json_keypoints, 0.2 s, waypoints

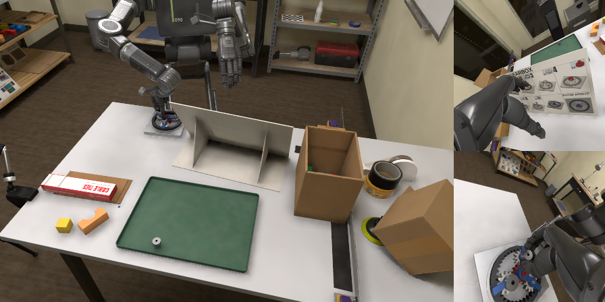R 447 -164 65, 0 0 -100, -92 -38 0, 29, tips 15 25 124, 24 68 126, 6 69 125, -10 40 66, -21 39 60. L 621 83 305, 0 0 -100, -100 0 0, 96, tips 15 12 123, 21 -106 124, 4 -106 125, -13 -107 122, -28 -104 102. Base. Camera 1615 -94 871, -72 14 -67, 17 98 2
{"right": {"points": [447.7, -164.5, 185.0, 469.7, -154.8, 64.9, 424.8, -173.4, 65.0], "thumb": [14.9, 24.9, 124.4], "index": [24.1, 68.3, 125.5], "middle": [5.9, 68.6, 125.0], "ring": [-9.8, 40.2, 66.2], "little": [-21.0, 38.8, 59.6]}, "left": {"points": [621.4, 83.0, 424.7, 563.1, 82.8, 304.9, 679.1, 82.9, 304.6], "thumb": [15.0, 12.0, 123.1], "index": [21.1, -105.7, 124.2], "middle": [4.0, -106.2, 125.3], "ring": [-12.5, -106.9, 121.5], "little": [-28.1, -104.4, 102.2]}, "base": [0.0, 0.0, 0.000]}

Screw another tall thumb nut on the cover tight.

{"right": {"points": [447.8, -164.3, 185.0, 465.6, -156.7, 65.0, 429.0, -171.1, 65.1], "thumb": [14.9, 29.9, 124.4], "index": [24.1, 62.3, 125.5], "middle": [5.9, 64.6, 125.0], "ring": [-9.8, 40.2, 65.6], "little": [-21.2, 39.0, 58.9]}, "left": {"points": [621.5, 83.0, 424.9, 563.1, 82.8, 305.1, 679.1, 82.9, 304.7]}, "base": [0.0, 0.1, 0.000]}
